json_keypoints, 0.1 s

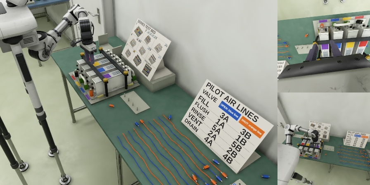R 476 -228 282, 0 0 -100, -15 99 0, 42. Base. Camera 53 -1466 1082, 41 65 -64, 85 -53 1
{"arm": {"points": [475.9, -228.3, 401.7, 481.1, -259.2, 281.7, 471.5, -197.7, 281.6]}, "base": [0.0, 0.0, 0.000]}

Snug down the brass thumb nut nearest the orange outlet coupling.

{"done": true}
